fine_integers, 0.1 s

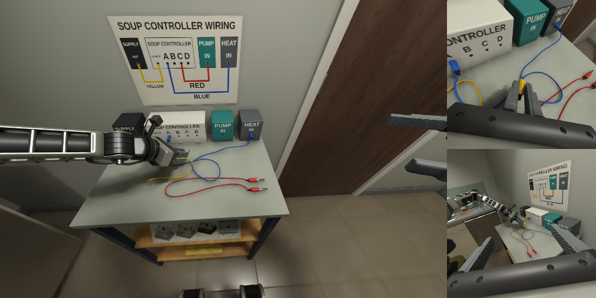R 288 -313 1146, 47 87 -14, 88 -48 3, 110. L 498 120 922, 52 -51 -68, -70 -71 0, 12. Base. Camera 122 -4 1306, 71 -4 -70, -5 -100 0
28843,-31251,114585,-16859,-10317,-14898,11000,49797,12028,92248,24363,-9931,10640,1240,0,0,0

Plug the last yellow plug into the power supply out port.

28844,-31242,114594,-16864,-10318,-14901,11000,50855,17399,92118,25343,-8367,11065,50,20,-8,-2
